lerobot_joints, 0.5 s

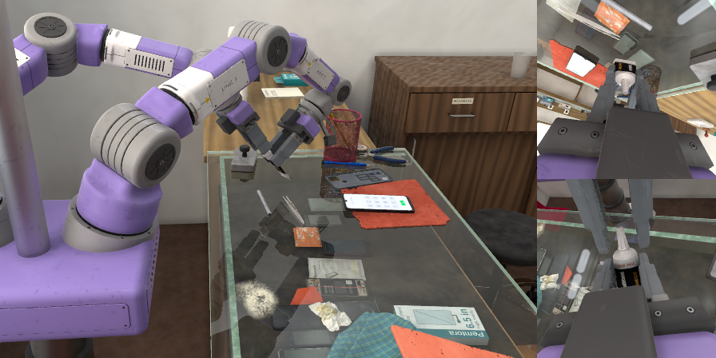R joints 38 49 -18 62 10 106 -159, 325 -443 97, -39 67 -63, 91 40 -14, 34. L joints -32 78 50 74 -74 43 -145, 321 -413 131, 9 -56 -82, 91 38 -16, 32. Torso joints 323. Camera -813 -292 627, 88 -11 -45, -11 -99 3
{"right_j1.pos": 37.6, "right_j2.pos": 48.9, "right_j3.pos": -17.6, "right_j4.pos": 62.1, "right_j5.pos": 9.6, "right_j6.pos": 105.6, "right_j7.pos": -159.0, "right_grip.pos": 37, "left_j1.pos": -31.8, "left_j2.pos": 78.4, "left_j3.pos": 50.5, "left_j4.pos": 74.5, "left_j5.pos": -73.8, "left_j6.pos": 43.4, "left_j7.pos": -145.2, "left_grip.pos": 34, "t1.pos": 322.7}

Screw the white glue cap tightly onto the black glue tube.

{"right_j1.pos": 33.9, "right_j2.pos": 40.2, "right_j3.pos": -23.6, "right_j4.pos": 78.7, "right_j5.pos": 8.6, "right_j6.pos": 91.7, "right_j7.pos": -145.7, "right_grip.pos": 34, "left_j1.pos": -25.5, "left_j2.pos": 65.7, "left_j3.pos": 55.9, "left_j4.pos": 86.1, "left_j5.pos": -68.6, "left_j6.pos": 47.9, "left_j7.pos": -144.1, "left_grip.pos": 34, "t1.pos": 322.9}
